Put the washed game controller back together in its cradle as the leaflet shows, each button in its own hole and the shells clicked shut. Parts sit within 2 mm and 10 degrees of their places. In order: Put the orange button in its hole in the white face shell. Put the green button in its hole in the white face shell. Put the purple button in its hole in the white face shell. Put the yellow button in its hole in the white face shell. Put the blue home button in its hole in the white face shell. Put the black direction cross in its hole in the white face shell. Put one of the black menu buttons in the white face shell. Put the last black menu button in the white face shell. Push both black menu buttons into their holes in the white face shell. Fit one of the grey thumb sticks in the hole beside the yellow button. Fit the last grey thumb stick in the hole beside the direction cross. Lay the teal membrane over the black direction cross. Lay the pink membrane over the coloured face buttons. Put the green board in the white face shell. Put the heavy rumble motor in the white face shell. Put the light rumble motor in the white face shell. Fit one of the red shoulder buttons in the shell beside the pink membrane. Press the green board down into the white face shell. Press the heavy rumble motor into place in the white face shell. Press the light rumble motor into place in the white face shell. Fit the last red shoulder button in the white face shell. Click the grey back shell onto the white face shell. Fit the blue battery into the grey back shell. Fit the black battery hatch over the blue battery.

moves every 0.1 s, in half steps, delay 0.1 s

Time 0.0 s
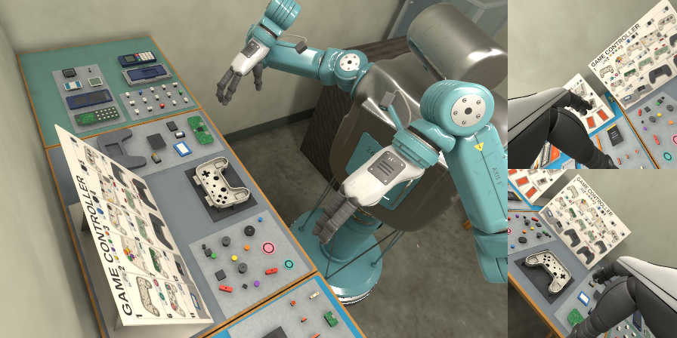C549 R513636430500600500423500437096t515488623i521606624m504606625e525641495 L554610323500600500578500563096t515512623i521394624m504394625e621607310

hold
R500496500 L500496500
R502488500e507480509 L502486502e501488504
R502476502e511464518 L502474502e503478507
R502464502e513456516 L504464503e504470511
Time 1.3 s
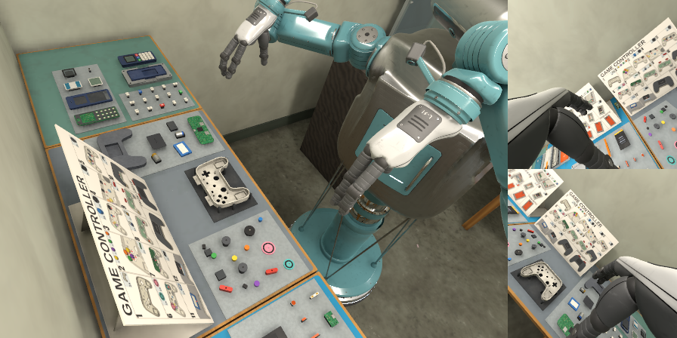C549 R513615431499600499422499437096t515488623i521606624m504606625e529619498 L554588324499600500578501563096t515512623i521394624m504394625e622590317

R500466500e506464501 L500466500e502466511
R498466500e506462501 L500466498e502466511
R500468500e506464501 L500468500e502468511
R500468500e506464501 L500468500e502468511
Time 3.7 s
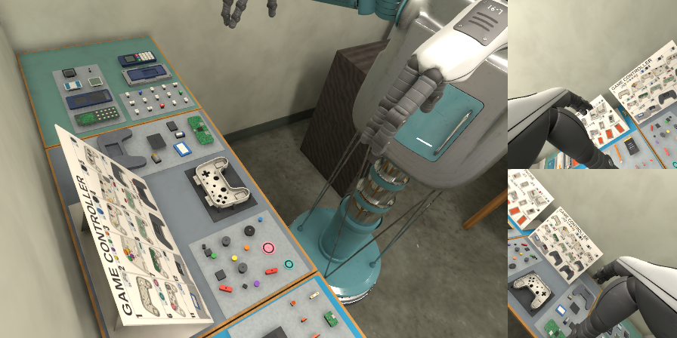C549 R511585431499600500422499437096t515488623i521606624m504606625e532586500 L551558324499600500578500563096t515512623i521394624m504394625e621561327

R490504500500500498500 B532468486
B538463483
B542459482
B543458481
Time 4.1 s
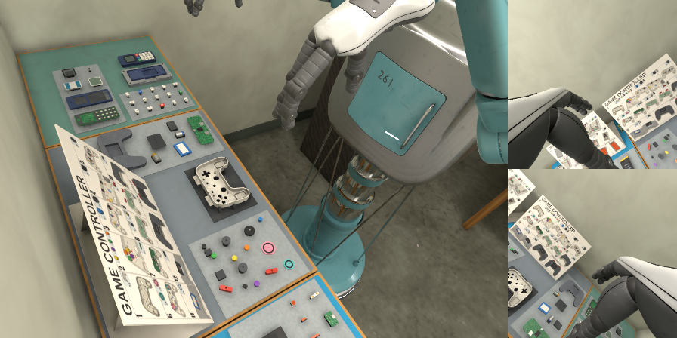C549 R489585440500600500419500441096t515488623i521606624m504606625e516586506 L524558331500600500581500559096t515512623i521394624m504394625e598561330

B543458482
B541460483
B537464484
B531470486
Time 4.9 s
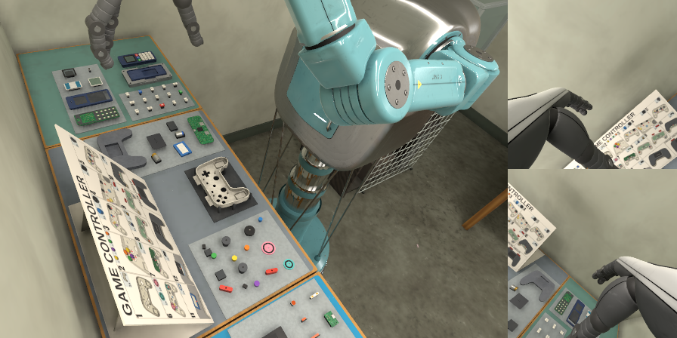C549 R450586458500600500415500448096t515488623i521606624m504606625e481586523 L476559347500600500585500552096t515512623i521394624m504394625e546561340

hold
hold
hold
hold
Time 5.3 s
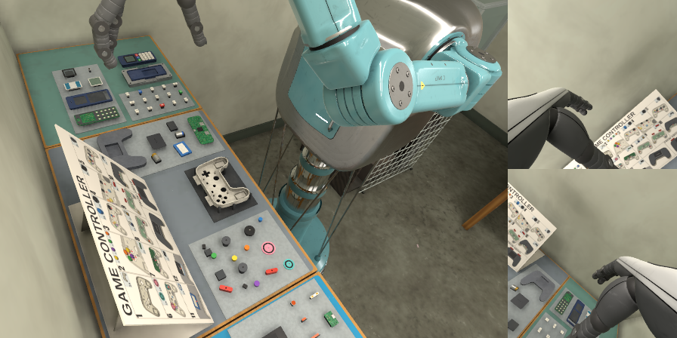C549 R452585458500600500415500448096t515488623i521606624m504606625e482586523 L478558346500600500585500552096t515512623i521394624m504394625e546561340

hold
hold
E507503
E529511
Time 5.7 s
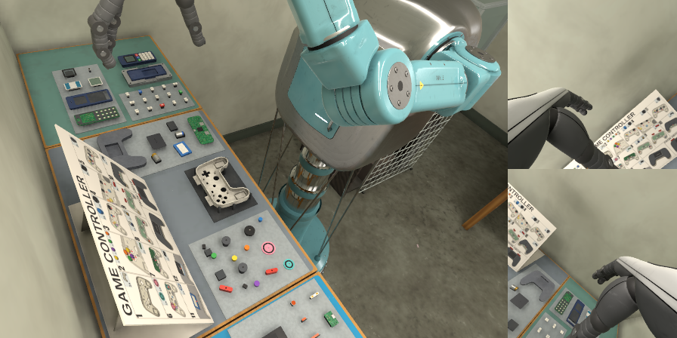C549 R451585458500600500415500448096t515488623i521606624m504606625e481586523 L477558346500600500585500552096t515512623i521394624m504394625e546561340

E560522
E586532
E596536
E585532
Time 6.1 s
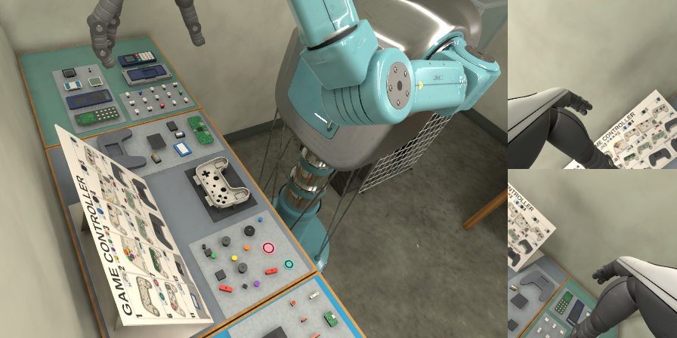C549 R451585458500600500415500448096t515488623i521606624m504606625e481586523 L477558346500600500585500552096t515512623i521394624m504394625e546561340

E556521
hold
hold
hold
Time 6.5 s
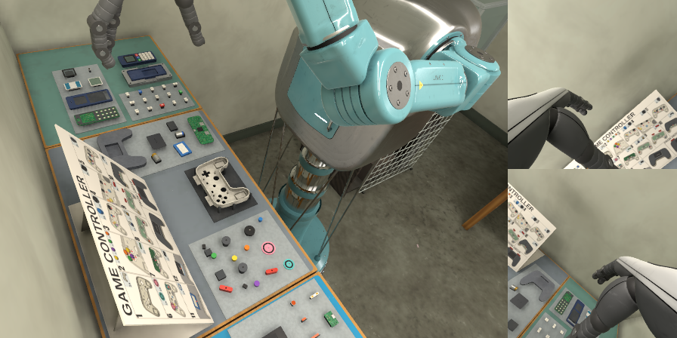C549 R451585458500600500415500448096t515488623i521606624m504606625e481586523 L477558346500600500585500552096t515512623i521394624m504394625e546561340

hold
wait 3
R499504497
R496516488
R491534473502502501500e497506493
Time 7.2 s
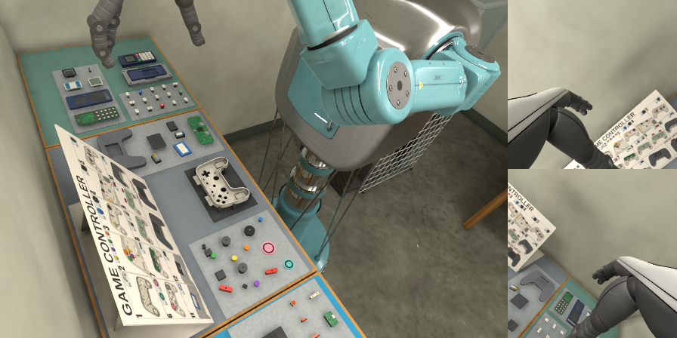C549 R451586457500600500415500448096t515488623i521606624m504606625e481586523 L477558346500600500585500552096t515512623i521394624m504394625e546561340

R487552459503502502500e498506496
R488568451502500504500e499510495
R492586444501496505500e500514493
R501604437501494505500e500518493
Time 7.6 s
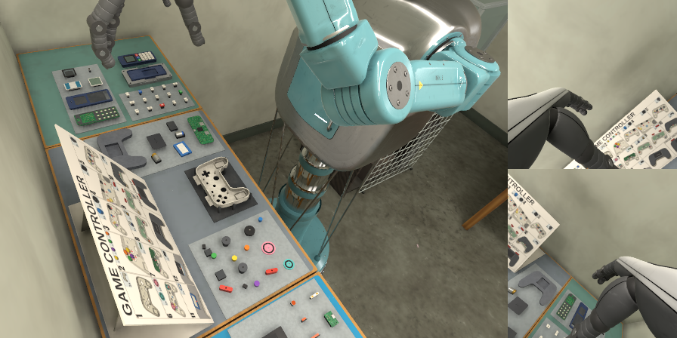C549 R449598448498600502414500448096t515488623i521606624m504606625e481588522 L477558346500600500585500552096t515512623i521394624m504394625e546561340

R512614437501490505500e501520491
R525620440501486503500e501520494
R539624447499484502500e503520495
R551620454498482499500e503520495
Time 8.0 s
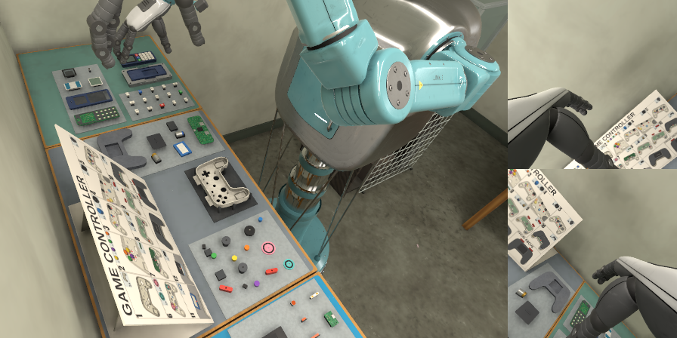C549 R452623435495600504419498442096t515488623i521606624m504606625e481592520 L477558346500600500585500552096t515512623i521394624m504394625e546561340

R561608465498480496500e504518498
R563594473496480495500e504516500
R558576482496482495500e504512500
R548556490497486493500e503508499
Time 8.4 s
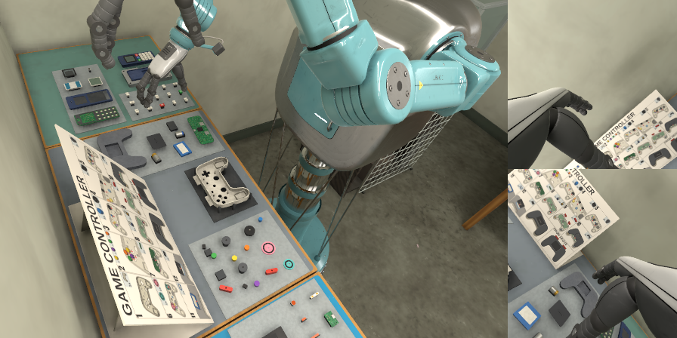C549 R465646428497600501428499431096t515488623i521606624m504606625e481596518 L477559346500600500585500552096t515512623i521394624m504394625e546561340

R534536495499490495500e502506501
R515516498
R505504499
hold
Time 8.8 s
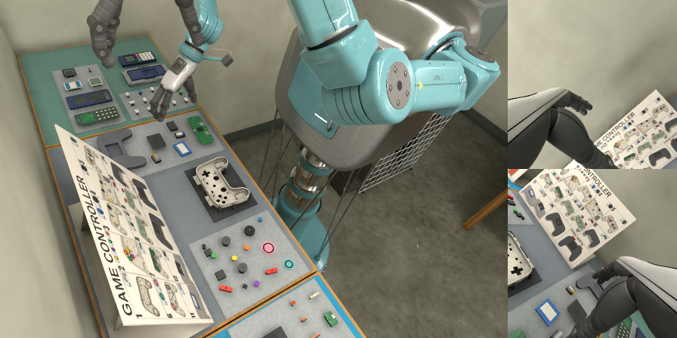C549 R471652427500600501432500427096t515488623i521606624m504606625e482598518 L477558346500600500585500552096t515512623i521394624m504394625e546561340

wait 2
L498502499
L499510495
L498522485502502501500
L497536475505504503500
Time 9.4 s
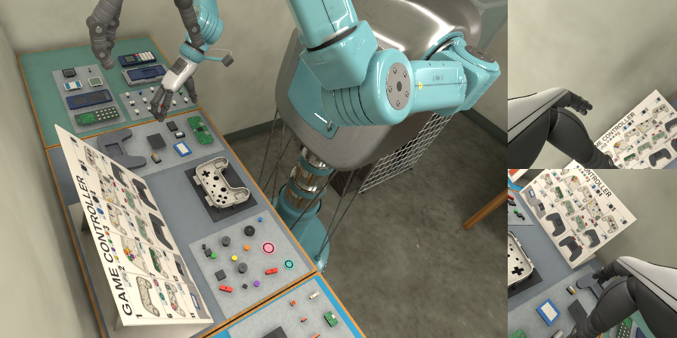C549 R471652427500600500432500427096t515488623i521606624m504606625e482598518 L477559346500600500586500552096t515512623i521394624m504394625e546561340

L496552465508504502500
L498566457508504502500
L504580451507504504500
L509592447506506506500
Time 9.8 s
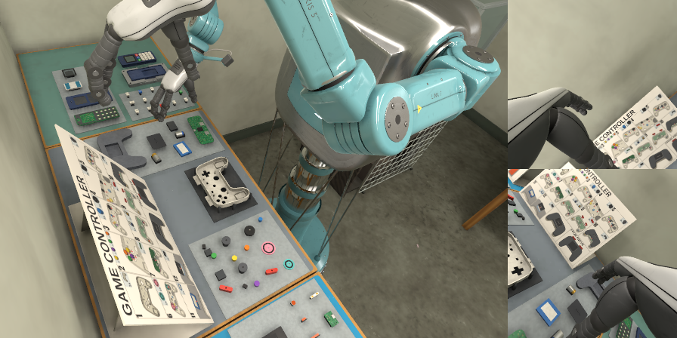C549 R471652427500600500432500427096t515488623i521606624m504606625e482598518 L476570339498600505587499549096t515512623i521394624m504394625e549571334

L517602445506506506500
L527612444505506503500
L537618447503506502500
L548620452502506504500
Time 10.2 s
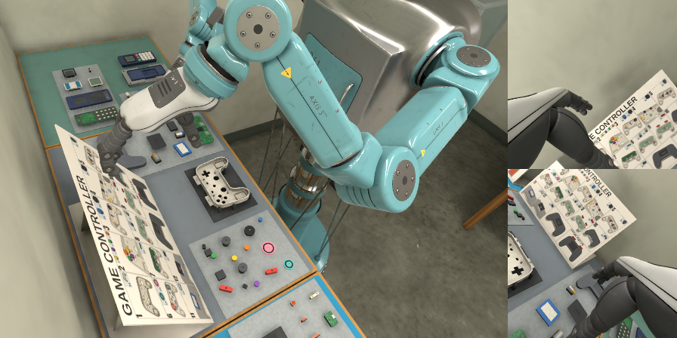C549 R471652427500600500432500427096t515488623i521606624m504606625e482598518 L480592327495599509589501545096t515512623i521394624m504394625e559590325

L560620459500506504500
R500500500 L569616467496506502500e606570476
L576608476496508500500
L583600487497510498500
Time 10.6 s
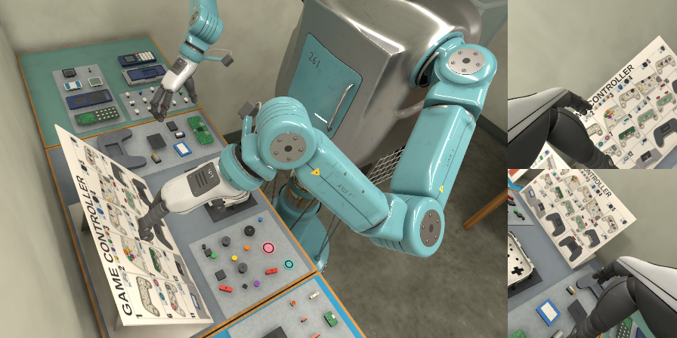C549 R471652427500600500432500427096t515488623i521606624m504606625e482598518 L492617318492599508591504541096t515512623i521394624m504394625e580608319

L585590498495512497500
L583580506493514496500
L579570516493516496500
L575558522495518497500
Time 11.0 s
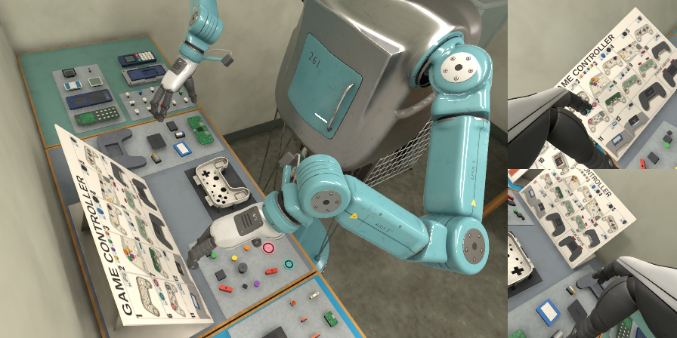C549 R471652427500600500432500427096t515488623i521606624m504606625e482598518 L510637317494600504594504533096t515512623i521394624m504394625e603616317

L569546528496518495500
L562538529496516495500
L553530528499514495500
L543524526499512495500
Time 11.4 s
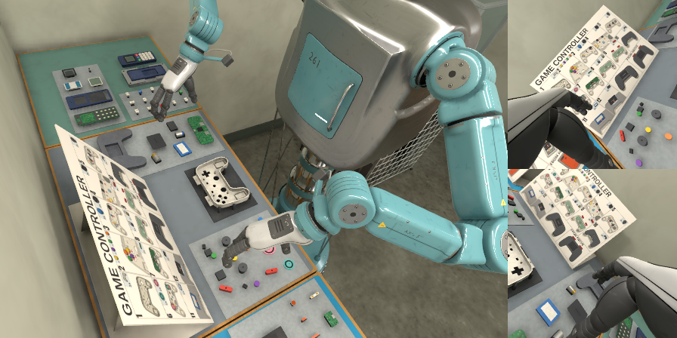C549 R471652427500600500432500427096t515488623i521606624m504606625e482598518 L525648323497600501598503520096t515512623i521394624m504394625e621614318

L531516521499510497500
L521510515499506497500
L512506507501504498500
hold
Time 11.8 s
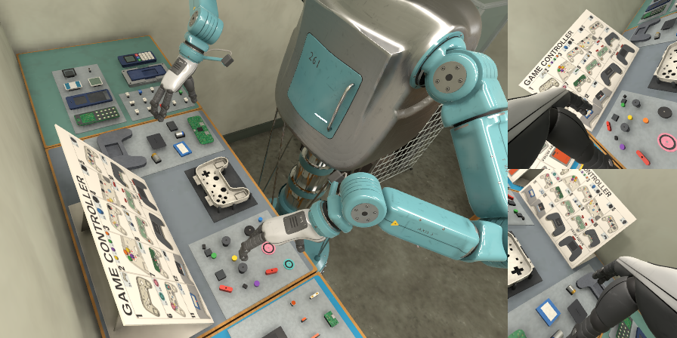C549 R471652427500600500432500427096t515488623i521606624m504606625e482598518 L533652327500600500599501513096t515512623i521394624m504394625e628611318

L500500500500500500500
hold
hold
hold
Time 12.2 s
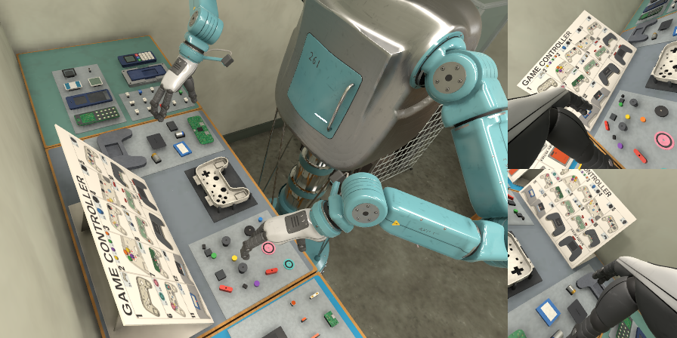C549 R471652427500600500432500427096t515488623i521606624m504606625e482598518 L533652328500600500599500512096t515512623i521394624m504394625e629611318

Li499500500m500510500
Li497500500m500534493
Li495500500m501555471
Li495500500m502548457
Lm502526462
